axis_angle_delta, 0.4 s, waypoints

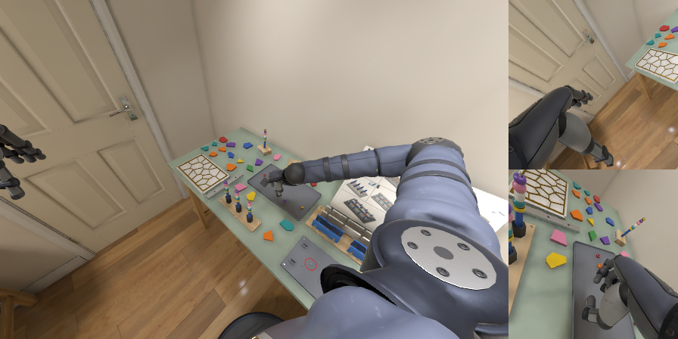R 485 -364 91, 0 0 -100, 97 -22 0, 13, tips 17 27 106, 17 67 108, 6 43 74, -10 41 65, -21 39 59. L 549 216 439, 0 0 -100, -100 0 0, 96, tips 15 12 123, 21 -106 124, 4 -106 125, -13 -107 122, -28 -104 102. Base. Head -31 44. Camera 121 -43 669, 62 -37 -69, -51 -86 0

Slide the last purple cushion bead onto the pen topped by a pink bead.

right position: -2.9 -4.8 -5.8; rotation: -0.04 -0.13 -0.99 2.9; gripper: 1.3; index: 0.0 0.0 0.0; middle: 0.0 0.0 0.0; ring: 0.0 0.0 0.0; little: 0.0 0.0 0.0
left position: 0.0 0.0 0.0
base: 0.0 0.0 0.0
head: 0.1 0.1
